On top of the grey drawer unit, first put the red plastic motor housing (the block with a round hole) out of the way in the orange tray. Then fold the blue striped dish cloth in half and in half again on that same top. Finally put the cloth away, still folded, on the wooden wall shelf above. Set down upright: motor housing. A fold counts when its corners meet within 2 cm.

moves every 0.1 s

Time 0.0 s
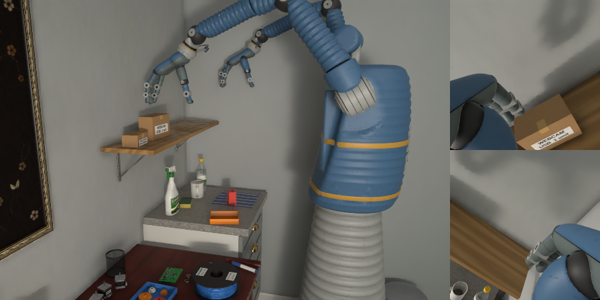C512 R519523814499600500403499525154t526483696i537667699m507668700r478668694e645421760 L441536675499600499596501472154t526517696i537333698m507332700r478331694e564436614

R501498498t500501500i500499500m500499500r500499500 L502499498
R502501496t500509502i500491501m500491500r500491500
R504507493500499500500t500512502i500487501m500488500r500488500 L501498498
R506516489500498500500t500515501i500487500m500488500r500488500 L501498498
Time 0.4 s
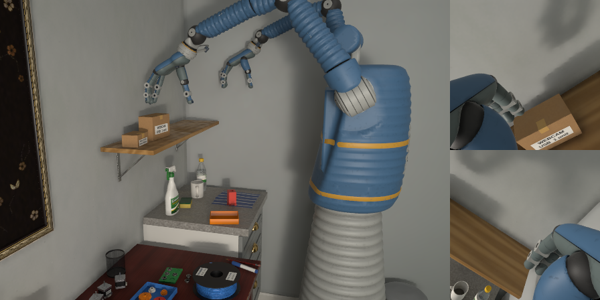C512 R520525814499600500403499525137t527493698i537655700m507658700r478658694e645421760 L441536675499600499596501472154t526517696i537333698m507332700r478331694e564436614

R508525485500496500500t500511500i500488500m500488500r500488500
R510533481500495500500t500509499i500488500m500488500r500488500
R511541478500495500500t500510500i500487500m500488500r500488500
R512544475500494500500t500511500i500495500m500488500r500489500
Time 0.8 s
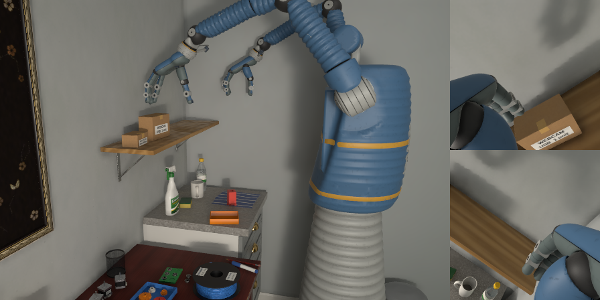C512 R522535809499600500402499520111t527505698i537641700m507644700r478644694e646422763 L441536674499600499596501472154t526517696i537333698m507332700r478331694e564436614

R511546474500494501500t500505500i500495500m500495500r500495500
R509546475500494500500t500503500m500496500r500496500
R507546477500494500500t500499500i500499500m500499500
R505547477500494500500t500505500i500497500m500497500
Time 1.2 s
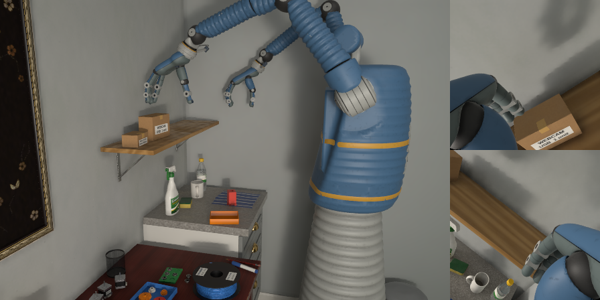C512 R525553800499600501401499513099t527511698i537636700m507637700r478637694e645424769 L441536674499600499596501472154t526517696i537333698m507332700r478331694e564436614

R503548476500494500500t500502500i500499500m500499500
R503548475499494500500t500504500i500497500m500498500
R502547475499494500500t500499500i500501500m499500500
R501545474499494500500m500501500
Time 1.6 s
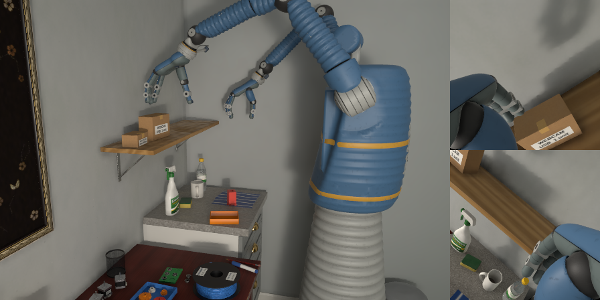C512 R525570792499600501400499506095t527514698i537635700m507635700r478637694e640429776 L441536675499600499596501472154t526517696i537333698m507332700r478331694e564436614

R501546474499495500500t500499500m500501500
R500546473500495501500
R500546473500495501500
R499546473500495501500
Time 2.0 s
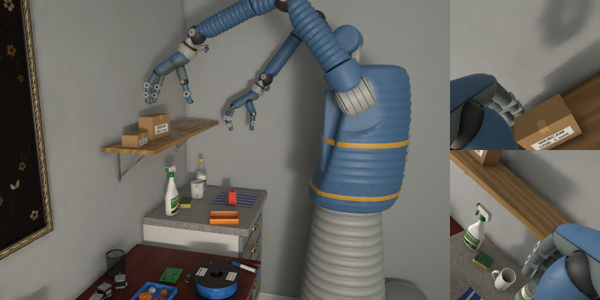C512 R525584785499600501400499500096t527514698i537636700m507636700r478637694e631435782 L441536674498600499596501472154t526517696i537333698m507332700r478331694e564436614

R498546474499495500500
R497545476499495500500
R497542479499495501500
R498534482499496501500
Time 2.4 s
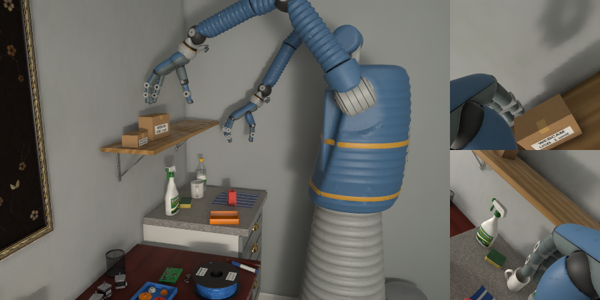C512 R524602776499600501400500494096t527514698i537636700m507636700r478637694e619443787 L440536674498600499596501472154t526517696i537333698m507332700r478331694e564436614

R499524485499497501500
R500513489
hold
R501500496
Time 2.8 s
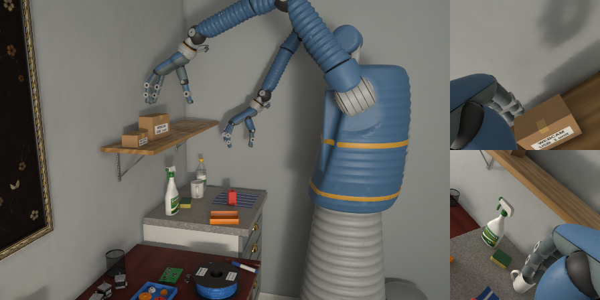C512 R523607773499600500400499492096t527514698i537636700m507636700r478637694e614448790 L441536674499600499596501472154t526517696i537333698m507332700r478331694e564435614

R501499498
hold
hold
hold
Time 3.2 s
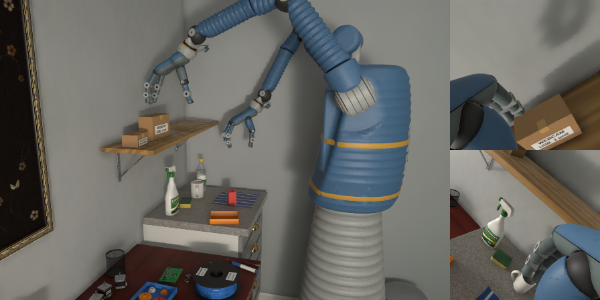C512 R523608773499600500400499492096t527514698i537636700m507636700r478637694e614449791 L441536674499600499596501472154t526517696i537333698m507332700r478331694e564436614

hold
R502496497
hold
hold
hold
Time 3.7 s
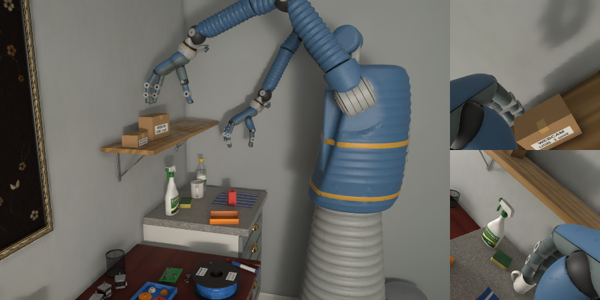C512 R523607773499600500400499492096t527514698i537636700m507636700r478637694e615448790 L441536674499600499596501472154t526517696i537333698m507332700r478331694e564436614

hold
R499504497
R497510495500499500500
R494519491
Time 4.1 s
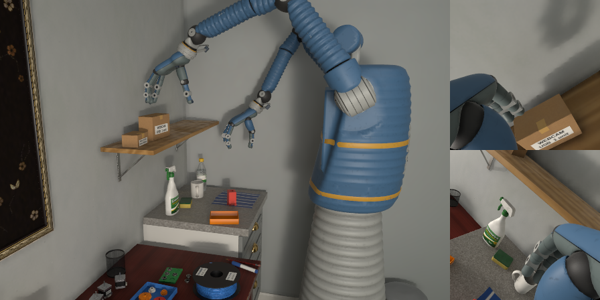C512 R523609772499600500400499491096t527514698i537636700m507636700r478637694e613449791 L441536675499600499596501472154t526517696i537333698m507332700r478331694e564436614

R491525488501498500500
R489534486501498500500
R487540485500497501500
R487545486500497501500
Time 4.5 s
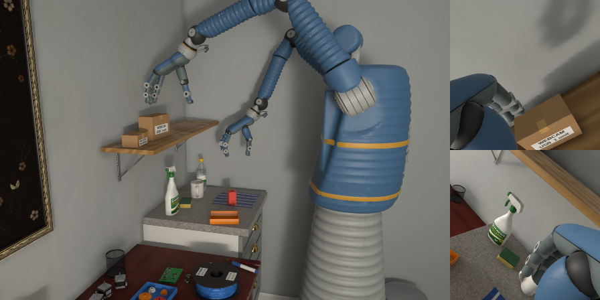C512 R518622768500600500401500489096t527514698i537636700m507636700r478637694e603457791 L440536674498600499596501472154t526517696i537333698m507332700r478331694e564436614

R489546487e467550515
R490546488500498502500e468550513
R490546488500498502500
R491546489500497502500
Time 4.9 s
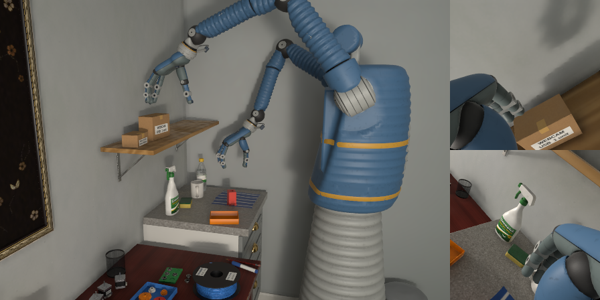C512 R514638765500600500401500486096t527514698i537636700m507636700r478637694e592471794 L441536675498600499596501472154t526517696i537333698m507332700r478331694e564435614

R491546490500497502500
R493546492500497502500
R495546494
R496546496500498502500
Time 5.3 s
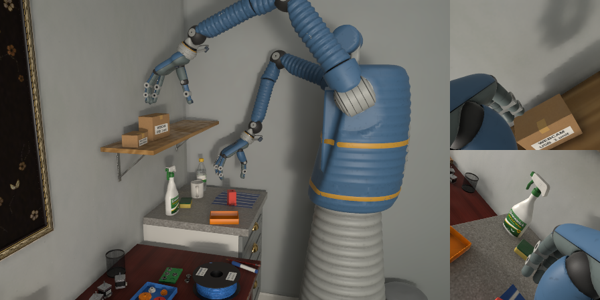C512 R511654762500600500401500483096t527514698i537636700m507636700r478637694e584487795 L441536674498600499596501472154t526517696i537333698m507332700r478331694e564435614

R498546497
R498546497
R499546497
R499543497500499501500
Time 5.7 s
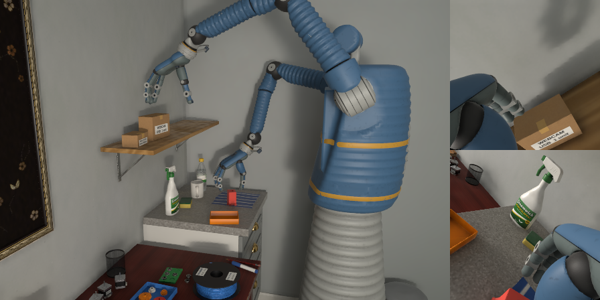C512 R510671762500600500402500482096t527514698i537636700m507636700r478637694e579502797 L441536675498600499596501472154t526517696i537333698m507332700r478331694e565435614

R500539498
R500529498e498539506
R501520499e500529505
R501510499500501502500e501519504
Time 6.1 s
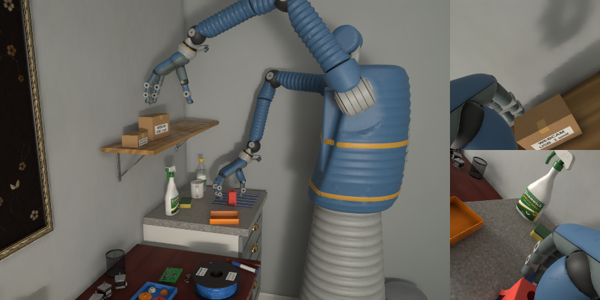C512 R510681761500600500402500481096t527514698i537636700m507636700r478637694e577514798 L441536675498600499596501472154t526517696i537333698m507332700r478331694e565435614

hold
hold
hold
hold
Rt500504500i500496500m500496500r500496500
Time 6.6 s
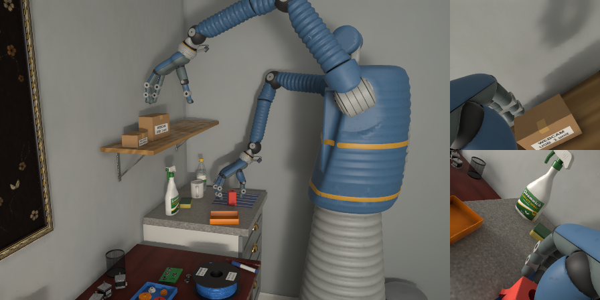C512 R510682761499600500402499482096t527514698i537636700m507636700r478637694e578516798 L441536674499600499596501472154t526517696i537333698m507332700r478331694e564436614

Rt500512500i500488500m500488500r500488500
Ri500488500m500488500r500488500
Rt500510500i500488500m500488500r500488500
Rt500509500i500488500m500488500r500488500
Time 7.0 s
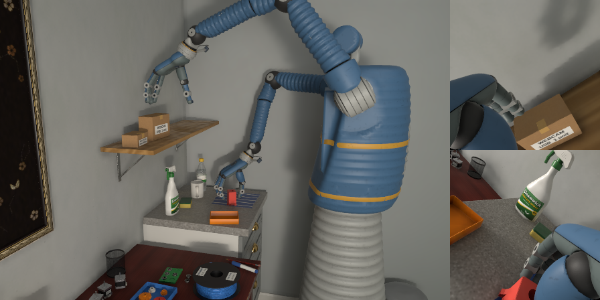C512 R510682761499600500402499481071t527526698i537622700m507623700r478623694e578516799 L441536675499600499596501472154t526517696i537333698m507332700r478331694e564436614

Rt500509500i500488500m500488500r500488500
Rt499509500i500488500m500488500r500488500
Rt499510500i500488500m500488500r500488500
Rt500511500i500489500m500489500r500489500
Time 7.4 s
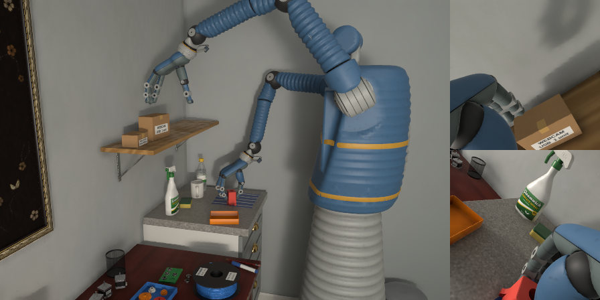C512 R510682761499600500402499481044t526537698i537607700m507607700r478607694e578516798 L441536674499600499596501472154t526517696i537333698m507332700r478331694e564436614

Rt500501500i500499500m500499500r500495500
Rt501506498i500498499m500500499r500497500
Rt501513497i500495498m500498498
Rt501517496i500491497m500495498
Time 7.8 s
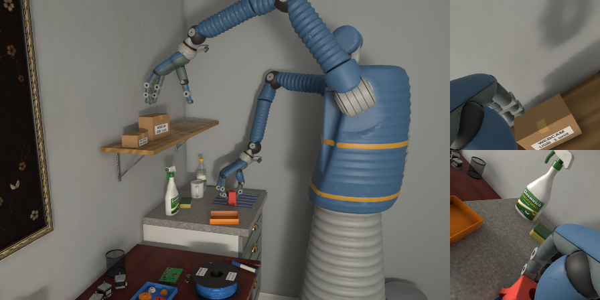C512 R510682761499600500402499481042t527538698i537606700m507606700r478601694e578516799 L441536674499600499596501472154t526517696i537333698m507332700r478331694e564436614

Rt501515497
Rt501516497i500489498m500493498r500498500
Ri500489498
hold
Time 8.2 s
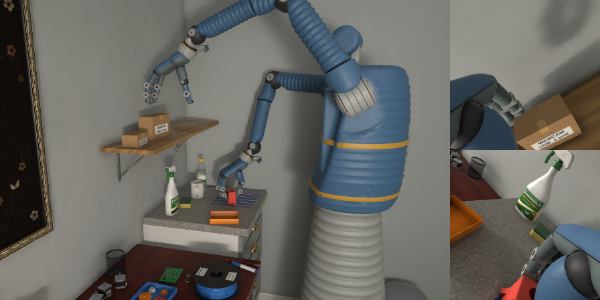C512 R510682761499600500402499481041t526539698i537605700m507606700r478599694e578516799 L441536675499600499596501472154t526517696i537333698m507332700r478331694e564436614

hold
R501493499
R500487499
R500479498
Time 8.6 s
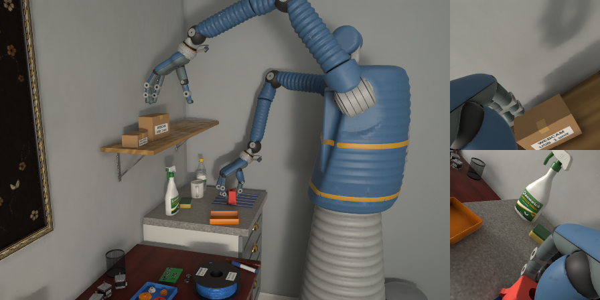C512 R510680761498600500402498482041t526539698i537605700m507605700r478599694e578515799 L441536675499600499596501472154t526517696i537333698m507332700r478331694e564436614

R500473497
R500468495
R500467491
R497468482
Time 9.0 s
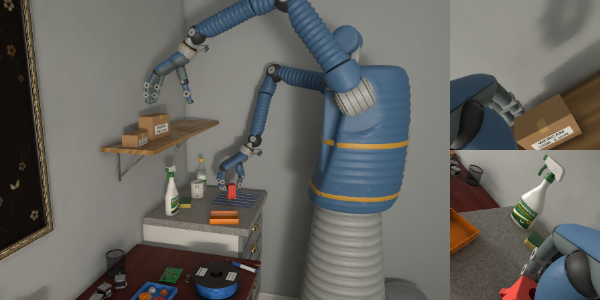C512 R510670760498600500402498482041t526539698i537605700m507605700r478599694e579506798 L441536674499600499596501472154t526517696i537333698m507332700r478331694e564436614

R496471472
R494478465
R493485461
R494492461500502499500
